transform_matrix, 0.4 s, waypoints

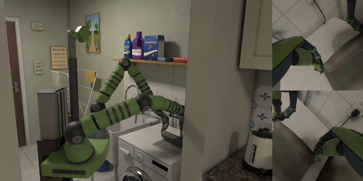R 699 244 116, -1 -3 -100, 42 91 -3, 2, tips 15 33 146, 22 49 143, 5 51 144. L 568 371 115, -3 -2 -100, -81 -58 4, 3, tips 15 -33 147, 22 -49 142, 6 -51 143. Camera 456 -1260 750, -7 98 -19, 100 7 1
right matrix: -0.910 0.415 -0.011 0.699 0.415 0.909 -0.026 0.244 -0.001 -0.028 -1.000 0.116; gripper: 0.002; thumb: 0.015 0.033 0.146; index: 0.022 0.049 0.143; middle: 0.005 0.051 0.144
left matrix: 0.581 -0.813 -0.027 0.568 -0.814 -0.581 -0.023 0.371 0.003 0.035 -0.999 0.115; gripper: 0.003; thumb: 0.015 -0.033 0.147; index: 0.022 -0.049 0.142; middle: 0.006 -0.051 0.143

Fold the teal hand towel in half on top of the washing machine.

right matrix: -0.909 0.414 -0.047 0.666 0.417 0.904 -0.093 0.204 0.004 -0.104 -0.995 0.060; gripper: 0.000; thumb: 0.015 0.048 0.145; index: 0.021 0.042 0.140; middle: 0.005 0.046 0.141
left matrix: 0.584 -0.807 -0.087 0.529 -0.811 -0.581 -0.064 0.335 0.001 0.108 -0.994 0.059; gripper: 0.000; thumb: 0.016 -0.046 0.146; index: 0.021 -0.043 0.140; middle: 0.006 -0.048 0.141
